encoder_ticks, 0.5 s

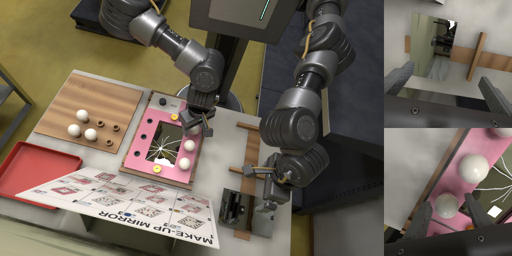R joints 103 8 -112 96 -69 11 135, 513 -74 58, 0 0 -100, 67 -74 0, 56. L joints 105 -9 -146 29 -70 58 -143, 698 146 146, 0 -1 -100, -100 9 0, 110. Torso joints 657. Base. Camera 899 -81 767, -48 0 -88, -18 98 10
3224,2143,776,3140,1262,2176,3585,56,3240,1942,386,2377,1253,2706,417,110,657,0,0,2048

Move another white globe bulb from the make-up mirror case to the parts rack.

3216,2142,773,3136,1265,2167,3582,50,3240,1942,385,2377,1253,2706,417,110,657,0,0,2048
